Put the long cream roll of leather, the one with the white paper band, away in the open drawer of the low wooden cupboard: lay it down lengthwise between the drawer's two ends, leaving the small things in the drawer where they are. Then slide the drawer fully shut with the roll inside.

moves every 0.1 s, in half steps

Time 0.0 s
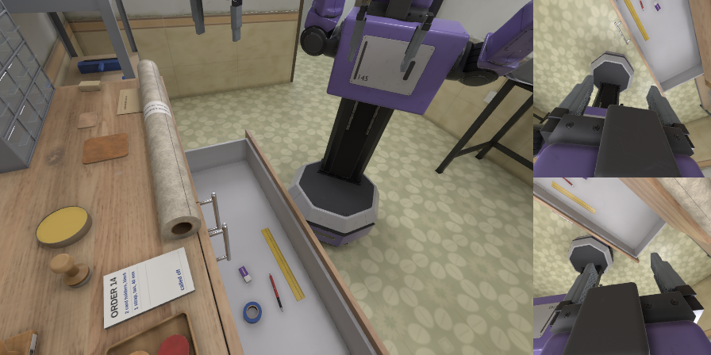C545 R468546425500600500406500535094e544486461 L556541382499600500407500536094e638504390

hold
R498500498500498500500
R493500493500496500500
R485504485500492500500
R476508477500488500500e475506481
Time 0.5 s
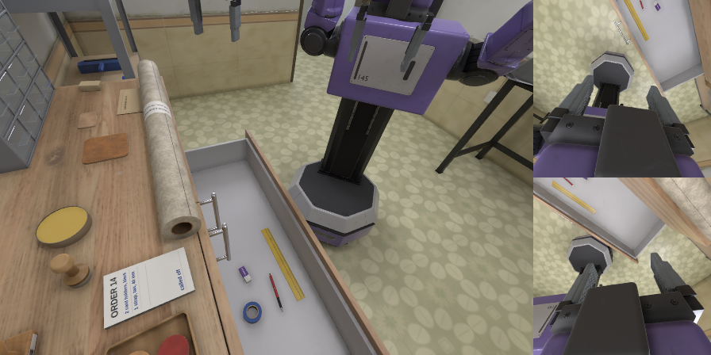C545 R467546424500600500406500533094e543486460 L556541382499600500407500536094e638504390

R466510467500482500500e468512463
R457510457500478500500e459516460
R449514449500474500500e444520463
R441520444500470500500
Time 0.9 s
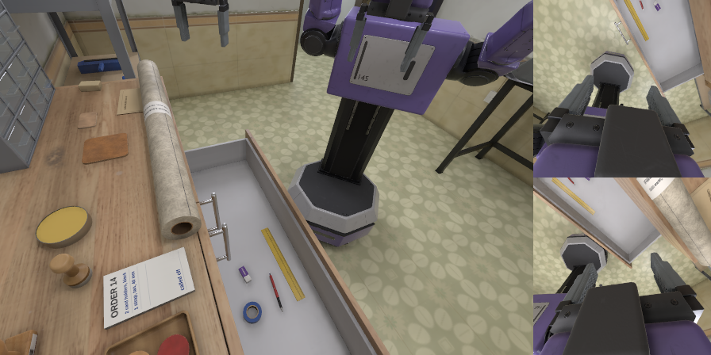C545 R459548417501600500402501520094e535489454 L556541382499600500407499536094e638504390

R436528441500466502500
R434534439498464502500
R433540436498464502500
R435544437498464502500
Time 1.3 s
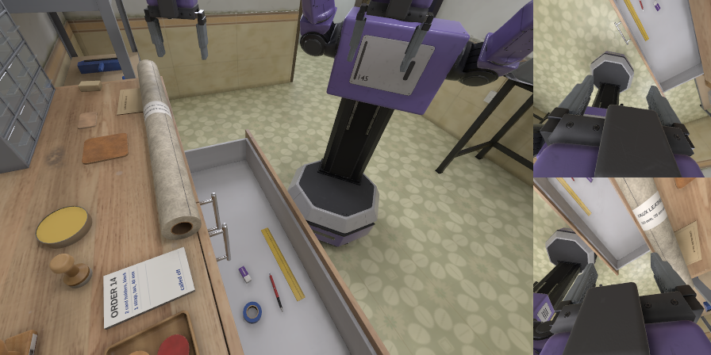C545 R447553406501600500400501498094e520495448 L556541382499600500407499536094e638504390

R436550441500464502500
R441554446500464502500
R450556454498466502500
R460558462498470502500
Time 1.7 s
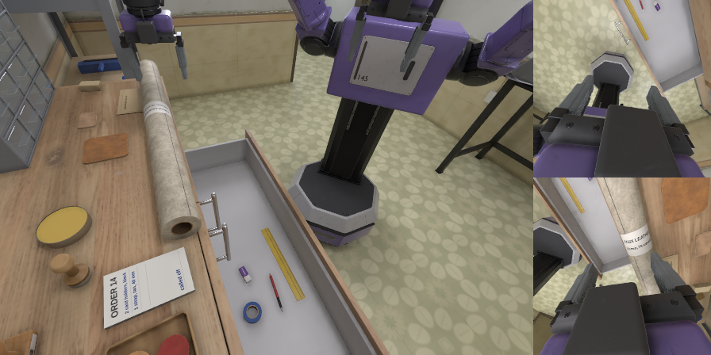C545 R436563396501600501403501475094e506506443 L556541382499600500407499536094e638504390

R471554472498474502500
R481548480500480502500
R490538488500484500500
R495526493500490500500
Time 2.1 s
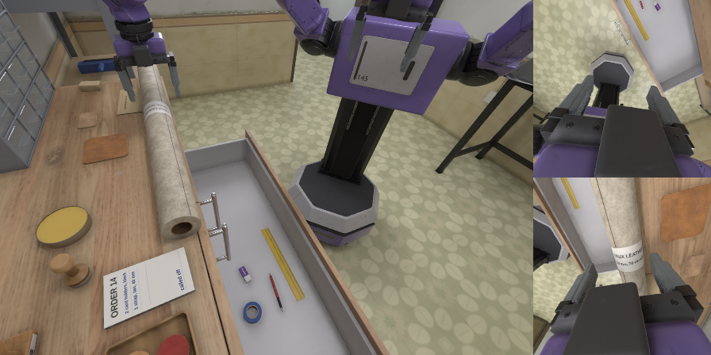C545 R432572392501600501408501462094e501513440 L556541382499600500407500536094e638504390

R497514495498494500500
hold
hold
hold
R500504498
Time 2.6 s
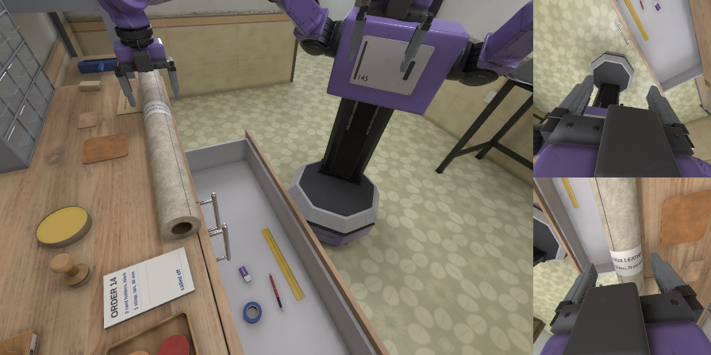C545 R432574391501600500409501459094e500514440 L556541382499600500407500536094e638504390

R499508496
R497520493
R496530491500500502500
R496542491
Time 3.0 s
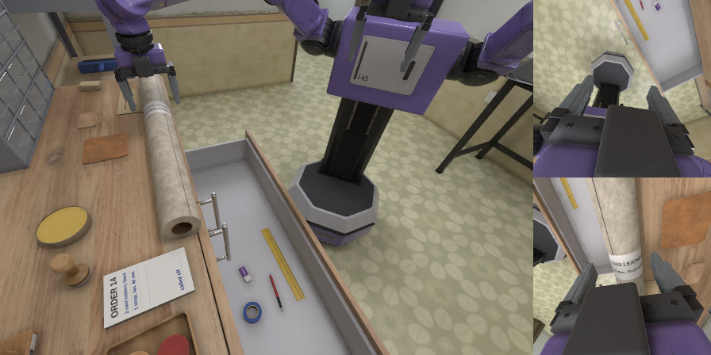C545 R431577390501600500409500459094e500515439 L556541382499600500407500536094e638504390

R497550493
R498554498
R498554500500498500500
R498550500
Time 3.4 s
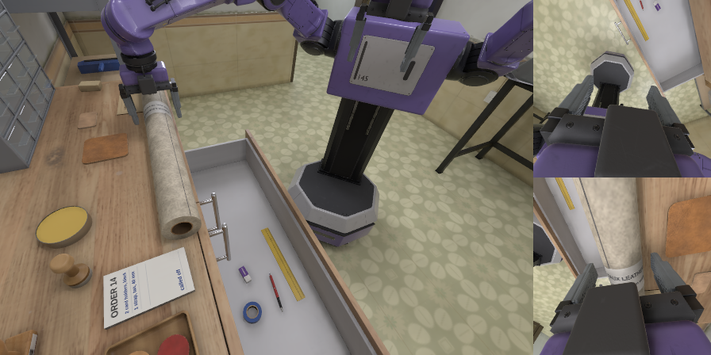C545 R431587389500600500409500459094e499518437 L556541382499600500407500536094e638504390

R498542500
R498532500
R500522500
hold
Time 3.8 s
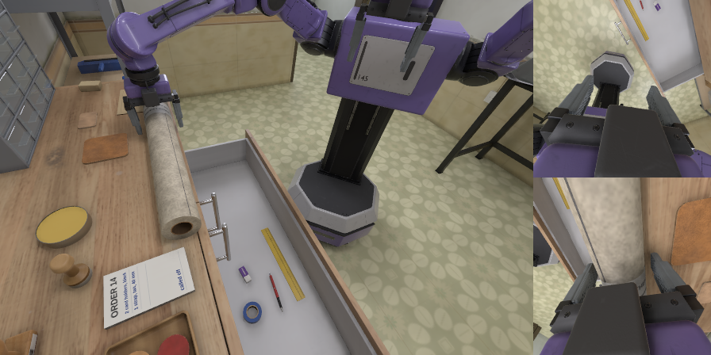C545 R430594389500600500409500458094e498520436 L556541382499600500407500536094e638504390

hold
hold
hold
hold
R500500500500500500486
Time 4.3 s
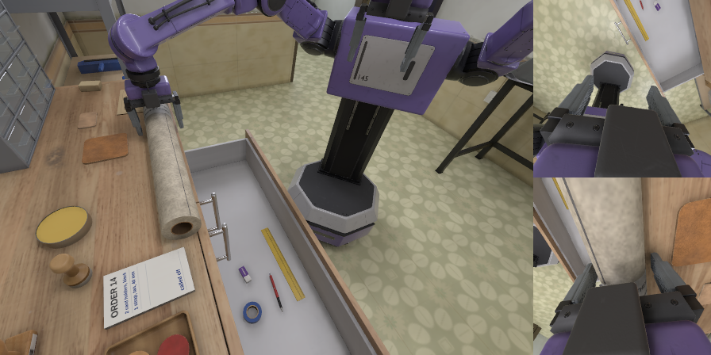C545 R430594389500600500409500458089e498520436 L556541382499600500407500536094e638504390

hold
hold
hold
R500500500500500500491
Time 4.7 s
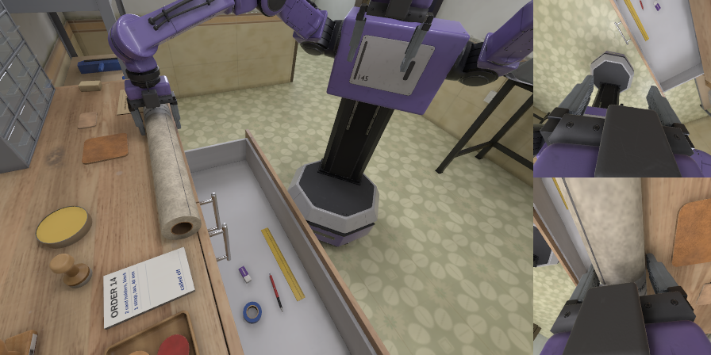C545 R430594389500600500409500458072e498520436 L556541382499600500407500536094e638504390

hold
R500500500500500500497
hold
R500500500500500500490
hold
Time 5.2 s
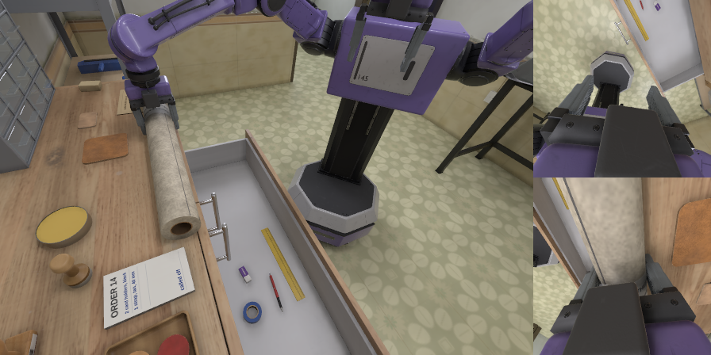C545 R430594389500600500409500459071e498520436 L556541382499600500407500536094e638504390

R500500500500500500490
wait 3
R500496500
R502490500
R502480502
R504470501
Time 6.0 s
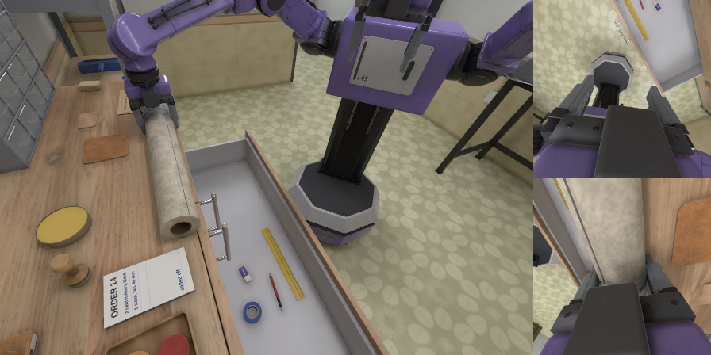C545 R430594389501600500409501459071e498520436 L556541382500600500407500536094e638504390

R504460501500500502500
R506456501
R506454503
R506458503
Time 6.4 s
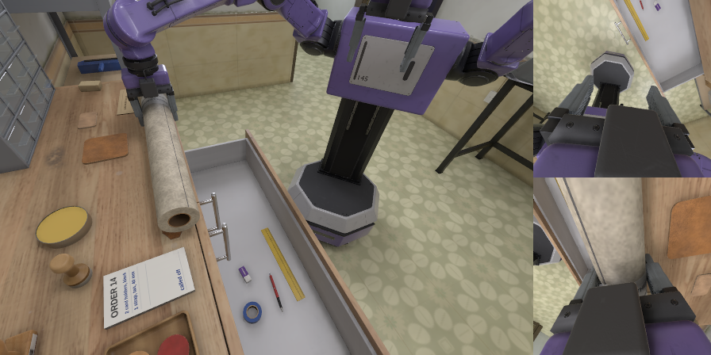C545 R431587390500600500409500459071e499517437 L556541382500600500407500536094e638504390

R506466501
R506478501
R506484501
R504490501
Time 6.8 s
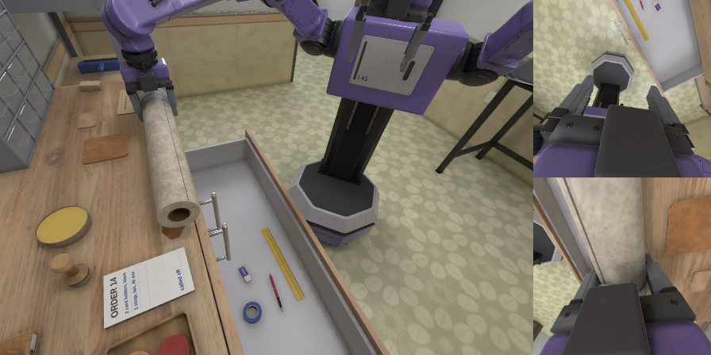C545 R432584390500600500409500459071e500516438 L556541382500600500407500536094e638504390

hold
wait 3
R504490503
hold
hold
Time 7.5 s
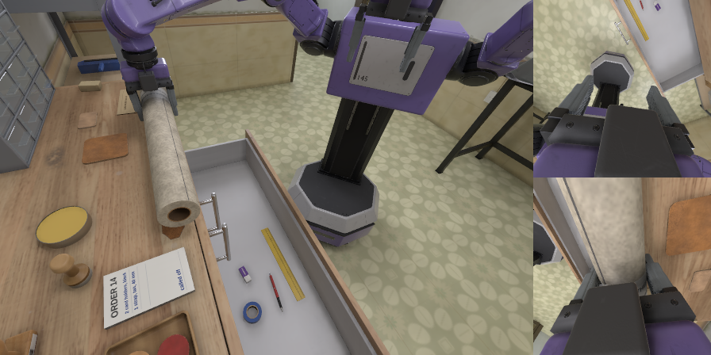C545 R432584390500600500409500459071e500515438 L556541382500600500407500536094e638504390

hold
R506490501
R512490502e513492496
R519488506
R527486509
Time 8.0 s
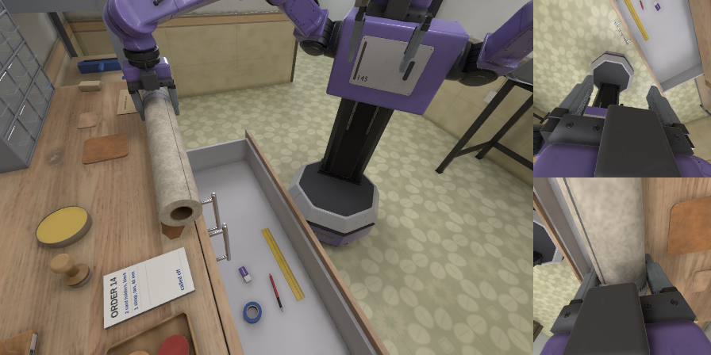C545 R433584390500600500409500459071e502514438 L556541382500600500407500536094e638504390

R534484513
R542484514
R552482516500500500500
R561480520500502500500
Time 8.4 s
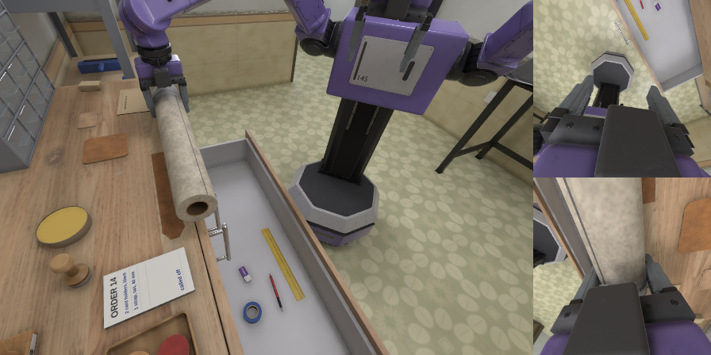C545 R440582392500600500409500459071e508507439 L556541382500600500407500536094e638504390

R573480522
R579480525
R587486525502500500500e572456516
R591492525e575462514
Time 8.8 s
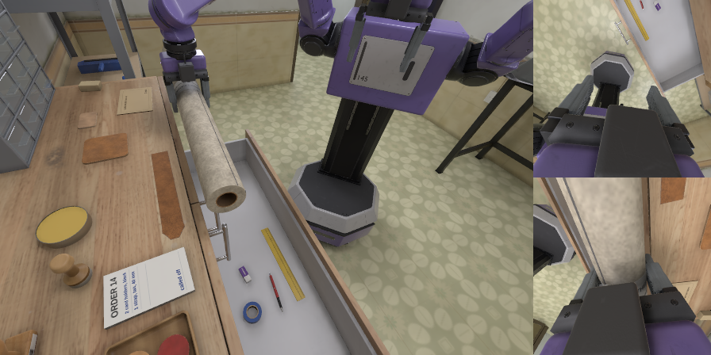C545 R454580396499600499408499460071e520498443 L556541382500600500407500536094e638504390

R593504524502502498500e573468514
R589514523e565476512
R582530520
R572546516
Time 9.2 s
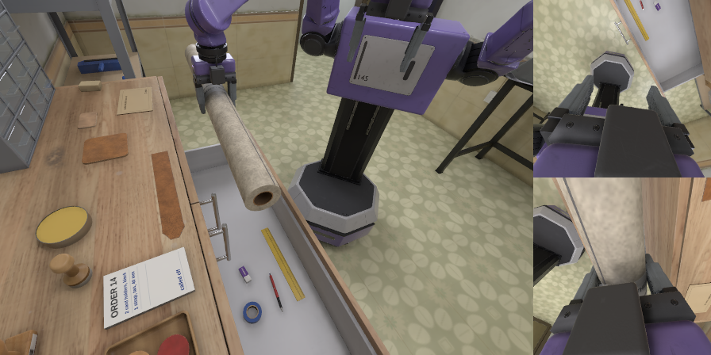C545 R470584400500600499408500462071e533493445 L556541382500600500407500536094e638504390

R559564511502500500500
R546574507502502500500
R532582504
R522586502e486526465
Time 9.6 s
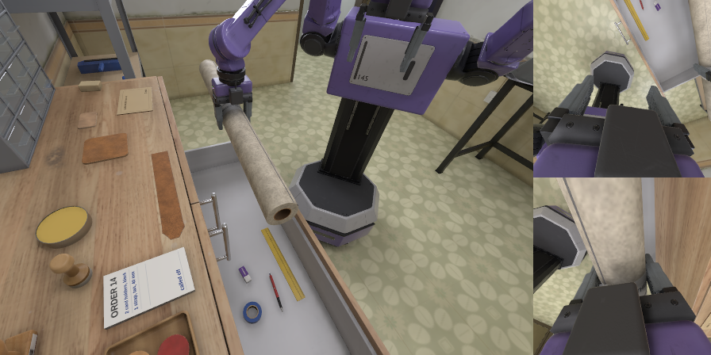C545 R479598401500600500408500462071e535495442 L556541382500600500407500536094e638504390

R516588503500502500500e481532462
R512588502e475536461
R508588501502504500500e471538460
R506588501e467542459
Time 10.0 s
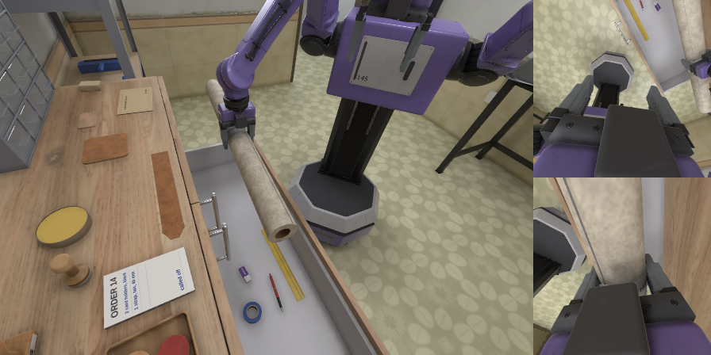C545 R481616401501600500407500463071e530501435 L556541382500600500407500536094e638504390

R504588501e463546460
R502586500e462550464
R502586498500502502500e462554466
R502588498e464558467
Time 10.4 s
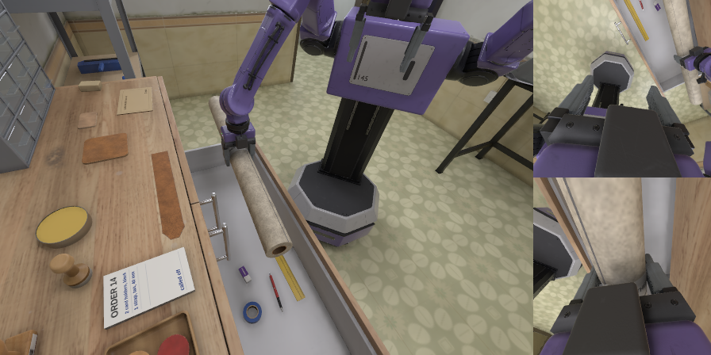C545 R482634401501600500407501464071e523510428 L556541382500600500407500536094e638504390

R502586498e464562467
R500584498e465564471
R500584500e466568473
R500588502e468572476
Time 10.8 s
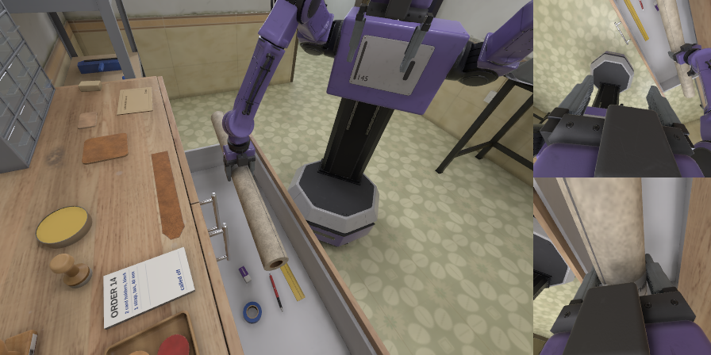C545 R482651401500600500407500464071e516522423 L556541382500600500407500536094e638504390

R500590502e467574480
R498590502e471580480
R498588500e472582485
R498588502e478582488
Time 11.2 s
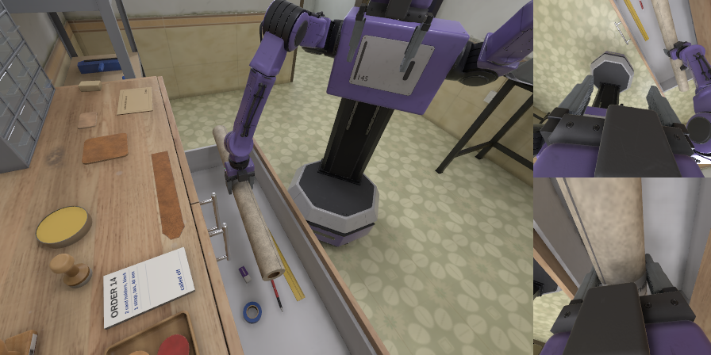C545 R481669401500600500407500464071e510537419 L556541382500600500407500536094e638504390

R500588502e481586490
R502588500e489582494
R502584500e493580497
R502578500e496580499
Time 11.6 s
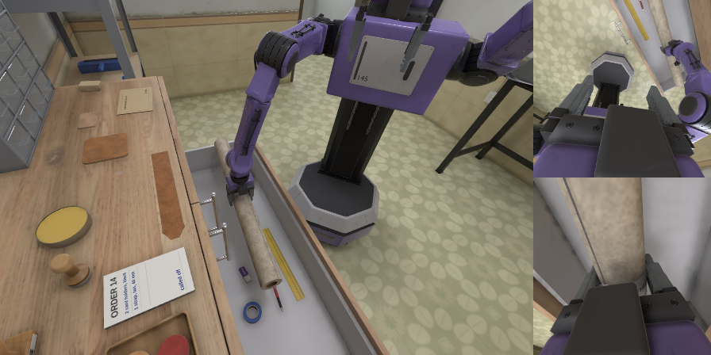C545 R482687401500600500407500464071e507553418 L556541382500600500407500536094e638504390

R500570502e497572504
R500562500e501568504
R498552500e503556507
R500544498e505552505
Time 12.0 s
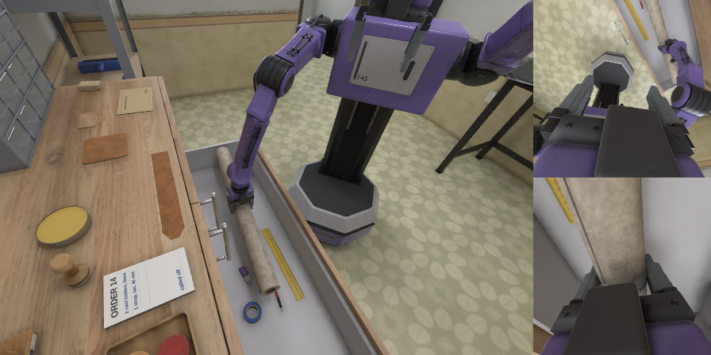C545 R481701401500600500407500464071e507567419 L556541382500600500407500536094e638504390

R500534498e505540505
R500526498e505530505
R500514500500500500500e504520503
R500506500e502510502
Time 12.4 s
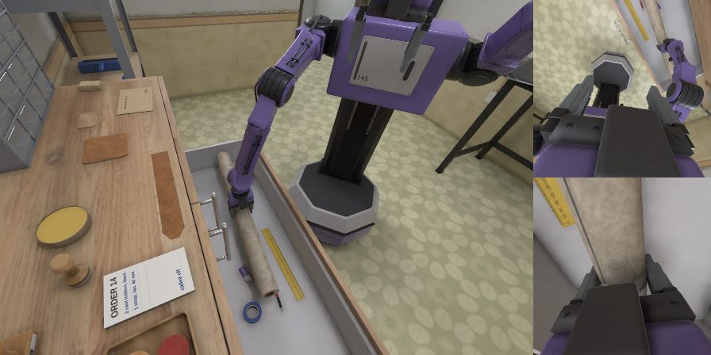C545 R481707401500600500407500464071e508574420 L556541382500600500407500536094e638504390

Re500502500
R500496500
hold
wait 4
R498494498
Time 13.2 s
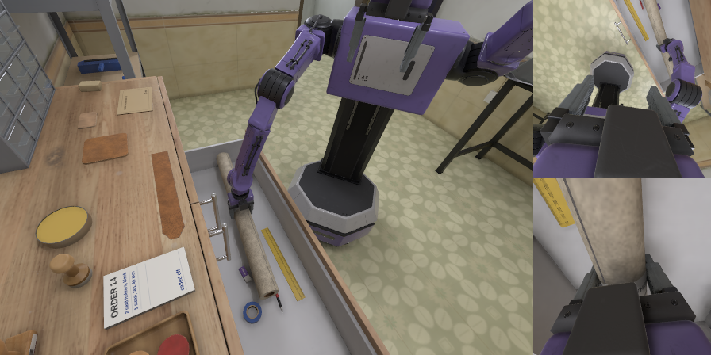C545 R481708401500600500407500464071e508575420 L556541382500600500407500536094e638504390

hold
hold
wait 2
R500494500
R500496502
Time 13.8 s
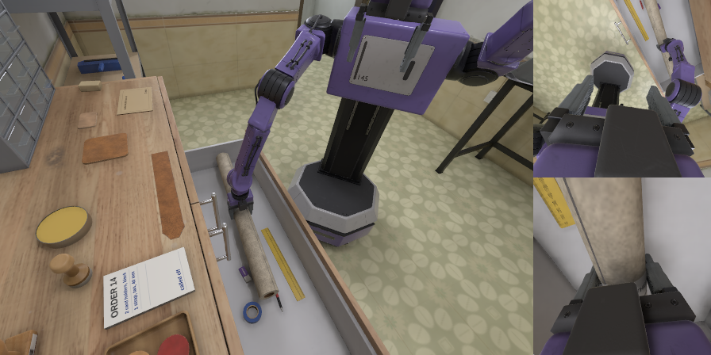C545 R481708401500600500407500464071e508576420 L556541382500600500407500536094e638504390

R502500502
R501502504
R501504504
R501504506
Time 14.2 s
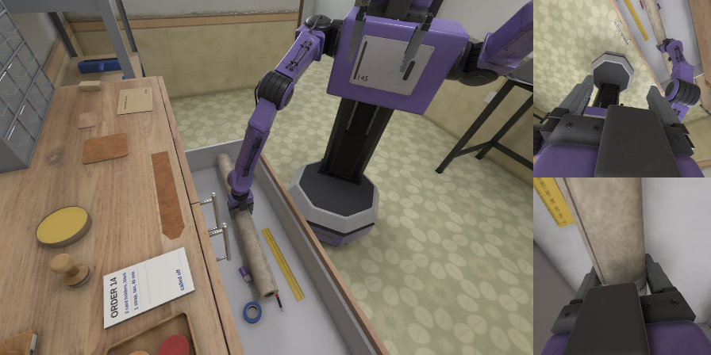C545 R481710401500600500407500464071e508577421 L556541382500600500407500536094e638504390

R501506504
R501506504
R502508502
R502508500
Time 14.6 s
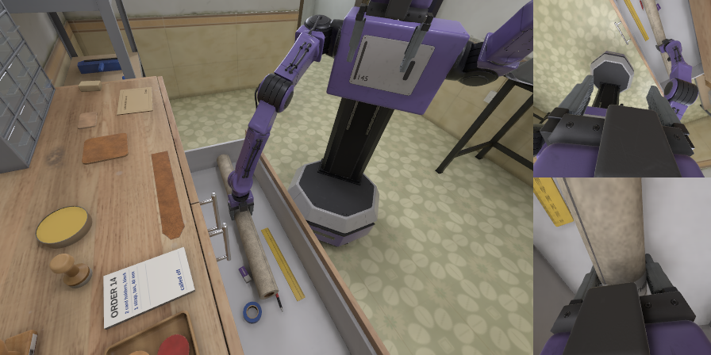C545 R481712402500600500407500464071e508579422 L556541382500600500407500536094e638504390

R500506500
R500506500
R500504502
R500502500
